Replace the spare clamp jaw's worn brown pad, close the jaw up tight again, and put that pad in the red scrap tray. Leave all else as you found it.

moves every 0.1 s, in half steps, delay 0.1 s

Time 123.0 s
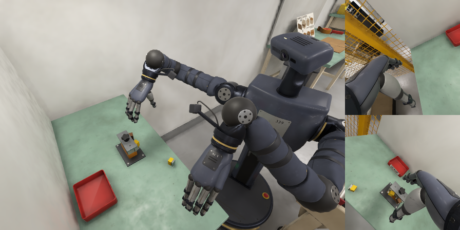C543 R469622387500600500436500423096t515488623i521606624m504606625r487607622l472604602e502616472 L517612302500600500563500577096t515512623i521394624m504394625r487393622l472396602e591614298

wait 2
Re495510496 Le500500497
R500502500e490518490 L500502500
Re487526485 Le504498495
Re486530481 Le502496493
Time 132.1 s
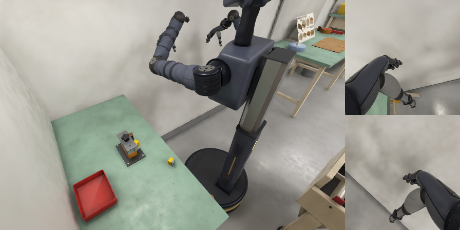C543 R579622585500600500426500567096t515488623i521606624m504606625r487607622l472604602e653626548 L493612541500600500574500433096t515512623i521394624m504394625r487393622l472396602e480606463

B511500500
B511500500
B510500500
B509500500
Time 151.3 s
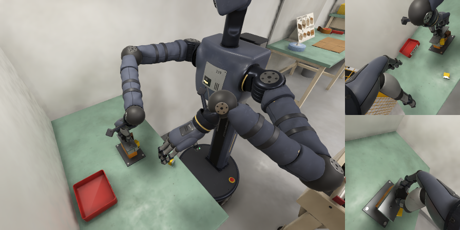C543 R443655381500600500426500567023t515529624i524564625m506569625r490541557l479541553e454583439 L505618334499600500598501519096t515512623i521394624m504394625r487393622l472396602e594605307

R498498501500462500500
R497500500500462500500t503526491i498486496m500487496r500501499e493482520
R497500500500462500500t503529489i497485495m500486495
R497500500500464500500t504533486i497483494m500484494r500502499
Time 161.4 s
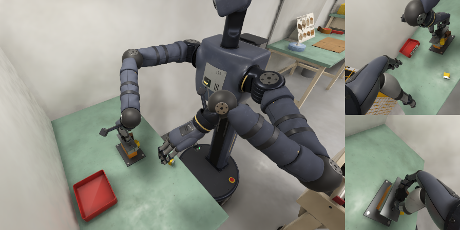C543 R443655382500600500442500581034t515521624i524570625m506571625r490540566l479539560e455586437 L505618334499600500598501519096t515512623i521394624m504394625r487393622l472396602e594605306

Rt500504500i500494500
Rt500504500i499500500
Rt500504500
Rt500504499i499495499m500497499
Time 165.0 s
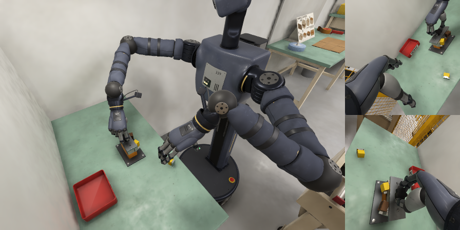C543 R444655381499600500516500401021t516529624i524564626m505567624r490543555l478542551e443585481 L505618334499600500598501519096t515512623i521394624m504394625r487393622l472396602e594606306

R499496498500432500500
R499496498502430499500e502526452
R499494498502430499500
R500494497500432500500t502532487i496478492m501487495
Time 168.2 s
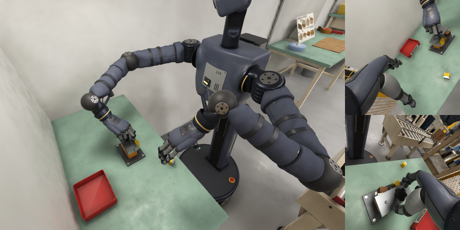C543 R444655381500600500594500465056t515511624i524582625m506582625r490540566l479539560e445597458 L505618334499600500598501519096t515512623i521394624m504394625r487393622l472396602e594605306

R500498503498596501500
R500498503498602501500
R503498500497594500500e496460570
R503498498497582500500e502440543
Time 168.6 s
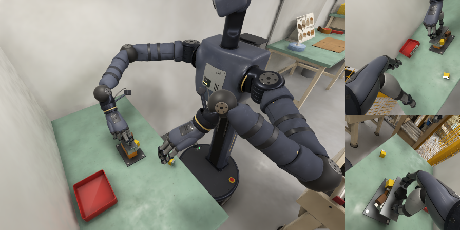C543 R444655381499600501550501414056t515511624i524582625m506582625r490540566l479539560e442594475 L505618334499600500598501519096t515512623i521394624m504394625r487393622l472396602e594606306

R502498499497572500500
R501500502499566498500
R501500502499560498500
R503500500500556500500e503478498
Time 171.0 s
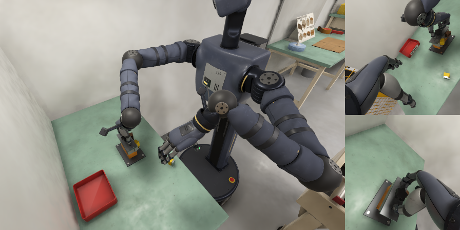C543 R443655381500600500442500581056t515511624i524582625m506582625r490540566l479539560e454587437 L505618334499600500598501519096t515512623i521394624m504394625r487393622l472396602e594606306

R500500500t500505500i500495500m500495500
Rt500505500i500495500m500495500
Rt500505500i500495500m500495500
Rt500504500i500495500m500495500
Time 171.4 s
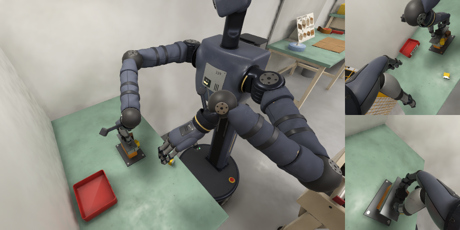C543 R443655381500600500442500581047t515516624i524577625m506577625r490540566l479539560e454587437 L505618334499600500598501519096t515512623i521394624m504394625r487393622l472396602e594606306

Rt500504500i500495500m500495500
Rt500504500i500495500m500495500
Rt500504500i500495500m500495500
Rt500504500i500495500m500499500
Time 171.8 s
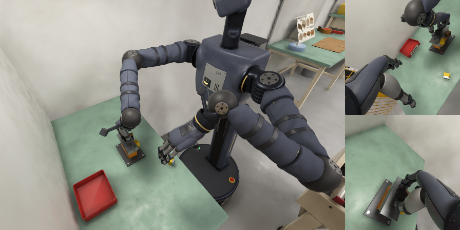C543 R443655381500600500442500581036t515520624i524571625m506572626r490540566l479539560e454587437 L505618334499600500598501519096t515512623i521394624m504394625r487393622l472396602e594606306

Rt500504500i500495500
Rt500504500i500501500m500501500
Rt500504500i500501500
R502500499t499504500
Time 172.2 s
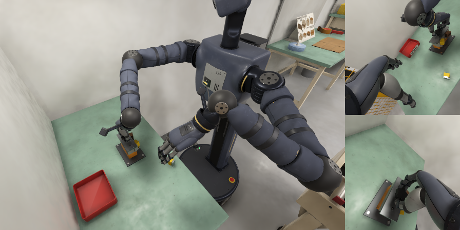C543 R443655381500600500442500581031t516525624i524569626m506572626r490540566l479539560e454587437 L505618334499600500598501519096t515512623i521394624m504394625r487393622l472396602e594606306

R502500499t499504500
R500500500t500504500
Rt500504499i499496499m500496499
Rt502517495i499489498m500490497r500500498l500500498
Rt503529488i498483495m499483494r500500497
Rt504534485i498482494m499482493l501500497
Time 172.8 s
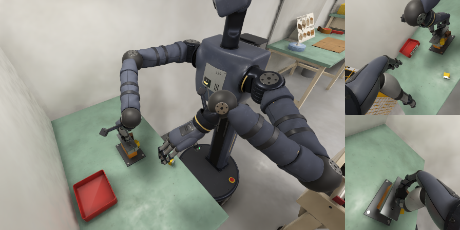C543 R443655381500600500442500581026t515529624i524569625m506572625r490540566l479539559e454587437 L505618334499600500598501519096t515512623i521394624m504394625r487393622l472396602e594606306

Rt504534484i497483494m500482493r500500497
Rt504533485i497484495r500500497l501500497
Rt503532486m500484494
Rt502524491i498488497m500488496r500500497l500500498
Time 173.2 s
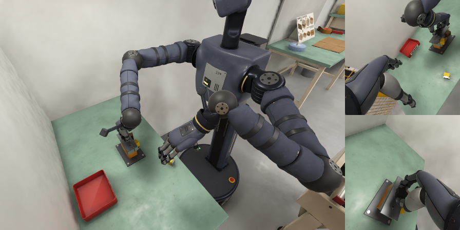C543 R444655381500600500442500581022t515531624i524566625m506569625r490540562l480539557e454587437 L505618334499600500598501519096t515512623i521394624m504394625r487393622l472396602e594606306

R498498501500498500500t503528489i497486496m500486495l500500498
R500498503500478500500t504532486i497484495m500484494r500501497l500500498e496484508
R501498502500452500500t503526489i497487496m500487495r500501497l500501498
R500498503498436501500t502523491i498488496m501488496
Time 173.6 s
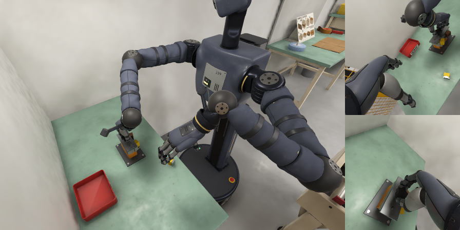C543 R444655381500600500437500578022t515531624i524566625m505569625r490540559l479539553e454586438 L505618334499600500598501519096t515512623i521394624m504394625r487393622l472396602e594606306

R500498503498432501500r500501498l500501499
R500498503500432500500t502525490l500501499e483476542
R500498503500432500500t503529488i498486496m500486495r500501499
R500498503500432500500t503532486i497485495m500485494r499502499l500501499
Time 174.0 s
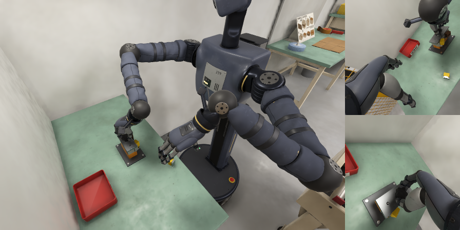C543 R444655381500600500408500539022t515530624i524566625m506569625r490541556l479541552e450581446 L505618334499600500598501519096t515512623i521394624m504394625r487393622l472396602e594605306

R498498501500432500500t504534485i497484495m500484494e483484552
R498496501500432500500
R497496502500432500500
R496496501498432501500e486492562
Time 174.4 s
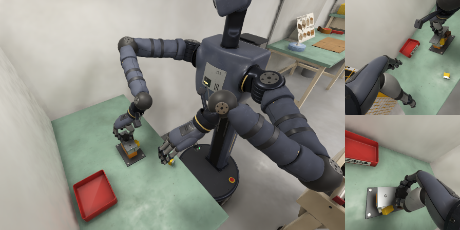C543 R444655381500600500401500490021t515531624i525566625m506569625r490543556l478542551e447578457 L505618334499600500598501519096t515512623i521394624m504394625r487393622l472396602e594605306

R497496500498432501500
R497496500500432500500
R497496500499432498500e494498556
R497496500499432498500
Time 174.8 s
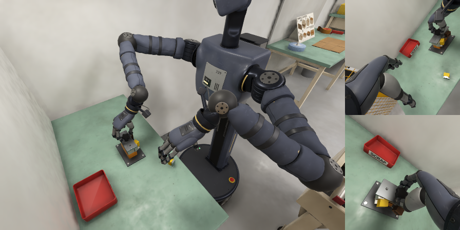C543 R444655382499600501418500443021t515531624i525566625m506569625r490543556l478542551e444577469 L505618334499600500598501519096t515512623i521394624m504394625r487393622l472396602e594605307

R499496498497432500500
R500498497500432500500e500494530
R500498497500434500500
R499496498499436498500t503528488i497486495m500487495
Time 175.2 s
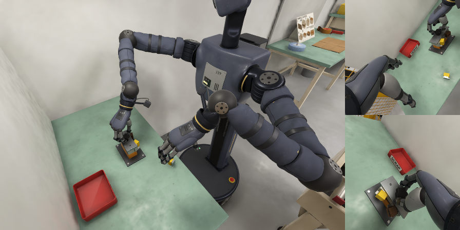C543 R444655382500600501456500410021t515531624i525566625m506569625r490543556l478542551e444577478 L504618334499600500598501519096t515512623i521394624m504394625r487393622l472396602e594605306

R499496496497438500500t503527489i497487495
R499496496498438501500t503530487i497485495m500486495e492546513 L502500499
R500494497498436501500t504534484i497484494m501485494
R500494497500434500500 L502500499
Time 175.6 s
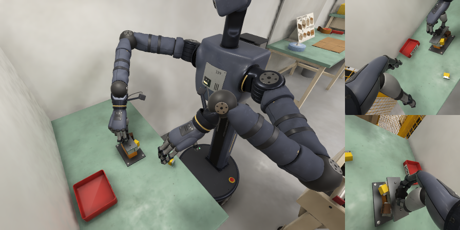C543 R444655382500600500494500400021t515530624i524565625m505568625r490543556l478542551e443581481 L504618334499600500598501519096t515512623i521394624m504394625r487393622l472396602e594605306

R502494496500434500500
R502494496500432500500
R502494499500430500500 L500500500
R500494497500430500500
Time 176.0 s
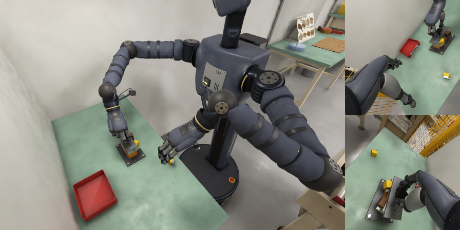C543 R443655382499600500547500411021t515530624i524565625m506568625r490543556l478542551e442592478 L505618334499600500598500519096t515512623i521394624m504394625r487393622l472396602e594605306

R502494496500432500500e506514436
R503494498500432500500
R503494498502430499500
R505494496502442499500
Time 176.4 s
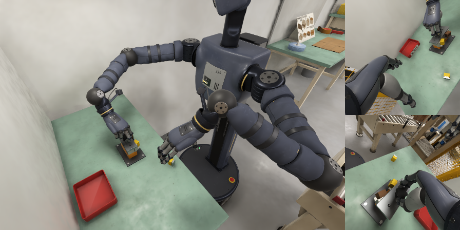C543 R443654382500600499583500445021t516531624i525566625m506568625r490543556l478542551e443596467 L504618334499600500598500519096t515512623i521394624m504394625r487393622l472396602e594605307

R506494498503470500500
R504494499501490502500
hold
R506494498 L504500499
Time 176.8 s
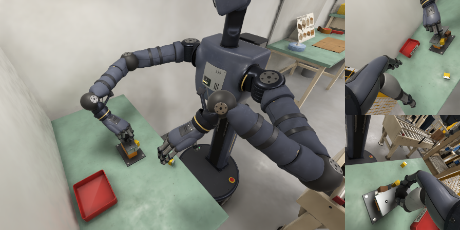C543 R443654382500600499595500468021t516531624i525566625m506568625r490543556l478542551e445598459 L504618334500600500598500519096t515512623i521394624m504394625r487393622l472396602e594605307

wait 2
Rt501519493i498490497m500492497
Rt500502500i500499500m500499500
Rt500499500i500501500m500501500
Rt500498500i500503500m500503500
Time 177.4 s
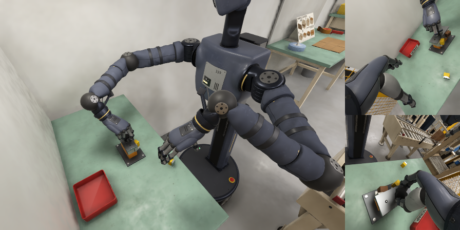C543 R443654382500600499595500468022t516529624i525566625m506568625r490543556l478542551e445598459 L505618334500600500598500519096t515512623i521394624m504394625r487393622l472396602e595605307

R503496500t500498499i500504500m500504500 L500498500
Rt500493499i499507500m500508500r500499502l500499501
Rt499484500i499516500m500514500r500498504l500499503
Rt499484500i499512500m500510500r501497505l501498506
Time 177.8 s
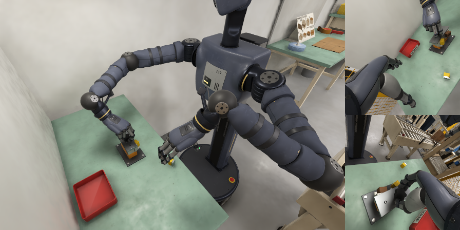C543 R444654381500600499595500469032t516525624i525571625m506573625r490543556l478541551e445598458 L505618334499600500598501519096t515512623i521394624m504394625r487393622l472396602e594605307

Rt499491500i499506500m500504500r500499506
Rt500498500l500499502
Rr500500504l500500502
Rr500500502
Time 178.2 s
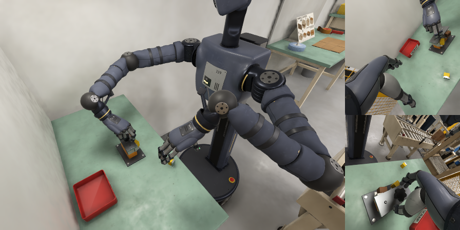C543 R444654381500600499595500469056t515511624i524582625m506582625r490541563l479539556e445598458 L505618334499600500598501519096t515512623i521394624m504394625r487393622l472396602e594605307

Rr500500502
Rl500500502
Rr500500501
hold
R503502500l501500501
R503504498500520500500e495496521
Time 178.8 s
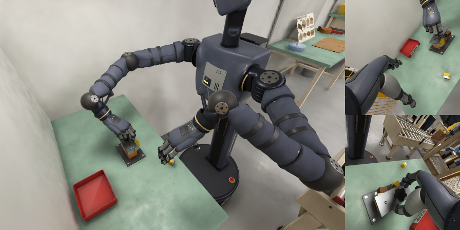C543 R444654381500600500595500469055t515511624i524581625m506582625r490541566l478539559e445598458 L505618334499600500598501519096t515512623i521394624m504394625r487393622l472396602e594605307

R502504499500558500500
R498500501500590500500e483484589
R500498503500602500500
R501496502497598500500e494462576
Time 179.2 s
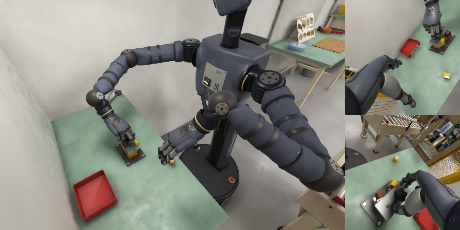C543 R444655381499600500577501436055t515511624i524581625m506582625r490541566l479539560e443596469 L505618334499600500598501519096t515512623i521394624m504394625r487393622l472396602e594605307

R502496499497584500500
R502498499497576500500e504436529 L502502499
R502500499500570500500
R500498500500562500500
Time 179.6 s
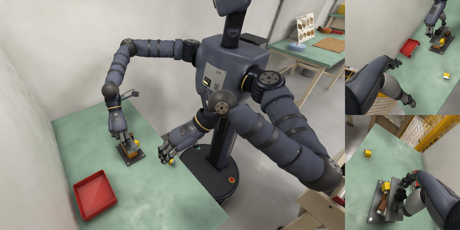C543 R444655381500600500523500403055t515511624i524581625m506582625r490541566l479539560e442586480 L505618334499600500598501519096t515512623i521394624m504394625r487393622l472396602e594606306

R501498502499558498500e506460495
R501500502499558498500e500496500
R500502500500566500500e494534502
R499500498500574500500e492550493
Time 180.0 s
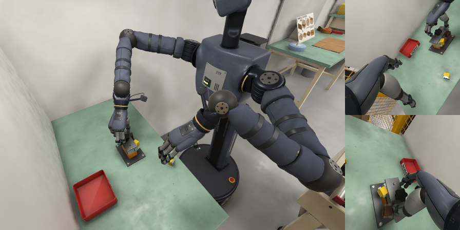C543 R444654381500600500479500402055t515511624i524581625m506582625r490541566l479539560e444578480 L505618334499600500598501519096t515512623i521394624m504394625r487393622l472396602e594605306

R496498498500584500500
R499498498501594502500
R502498499501600502500
R502498499500602500500e510504416
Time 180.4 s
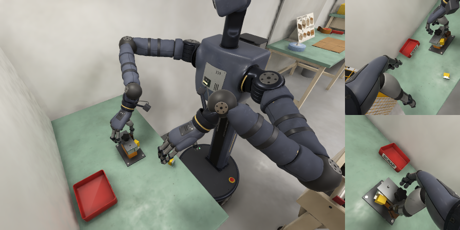C543 R443654381500600500427500432055t515511624i524581625m506582625r490541566l479539560e443585475 L504618334499600500598501519096t515512623i521394624m504394625r487393622l472396602e594606306

R500500500500604500500
R500502500503604500500e524500403
R500502500503602500500
R500500500503602500500e530504416
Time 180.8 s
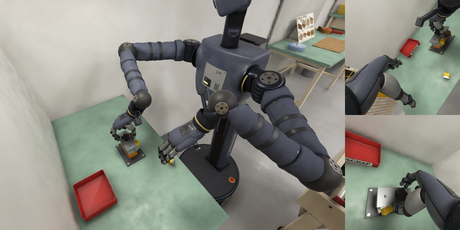C543 R443654381500600499400500500055t515511624i524581625m506582625r490541566l479539560e446586457 L505618334500600500598500519096t515512623i521394624m504394625r487393622l472396602e594605306

R503502500502602499500e534498421
R501500502502602499500e534502428
R501500502502584499500e530498446
R502500499502544499500
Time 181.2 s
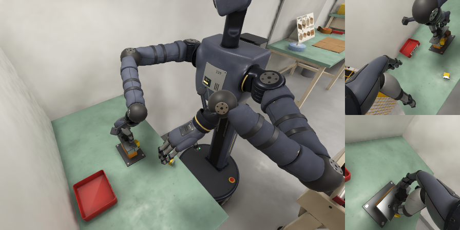C543 R443654381500600499427500568055t515511624i524581625m506582625r490541566l479539560e452587441 L505618334499600500598501519096t515512623i521394624m504394625r487393622l472396602e594605307

R500498500
hold
R501498502500500500500
hold
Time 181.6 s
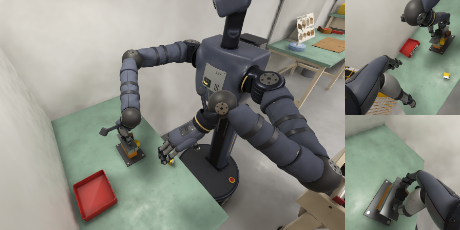C543 R443654381500600500442500581055t515511624i524581625m506582625r490541566l479539560e454586437 L505618334499600500598501519096t515512623i521394624m504394625r487393622l472396602e594606306

hold
hold
Rt500504500i500497500m500497500
Rt500505500i500495500m500495500
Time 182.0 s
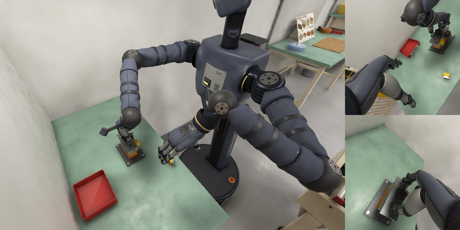C543 R444654381500600500442500582055t515511624i524581625m506582625r490541566l479539560e454586437 L505618334499600500598501519096t515512623i521394624m504394625r487393622l472396602e594606306

Rt500505500i500495500
Rt500504500i500495500m501495500
Rt500504500i500495500m501495500
Rt500504500i500495500m500495500
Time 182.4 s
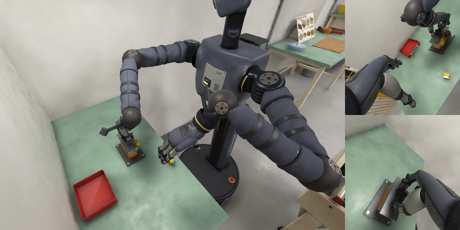C543 R444654381500600500442500581046t515516624i524577625m506577625r490541566l479539560e454586437 L505618334499600500598501519096t515512623i521394624m504394625r487393622l472396602e594606306

Rt500504500i500495500m500495500
Rt500504500i500495500m500495500
Rt500504500i500498500m500495500
R500500500t500504500i500501500m500501500
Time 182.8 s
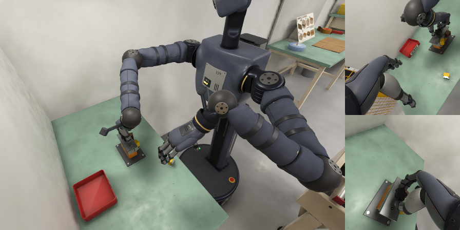C543 R443654381500600500442500581035t515521624i524571625m506571626r490541566l479539560e454586437 L505618334499600500598501519096t515512623i521394624m504394625r487393622l472396602e594606306

Rt500504500m500501500
Rt499504500 L502500499
R502500499t499504500
Rt500504500
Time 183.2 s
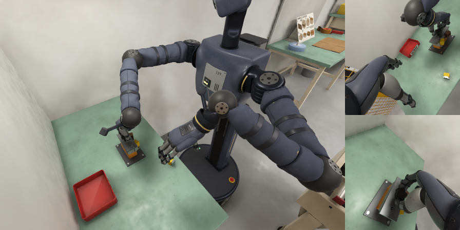C543 R443654381500600500442500581031t515526624i524571625m506571626r490541566l479539560e454586437 L505618334499600500598501519096t515512623i521394624m504394625r487393622l472396602e594606306

R500500500t500501500
Rt501510498i499493499m500493498r500500499l500500499
Rt502524492i498486497m499486495r500500497l500500497
Rt504534485i498481494m499481492
Ri498483495r500500497l501500497
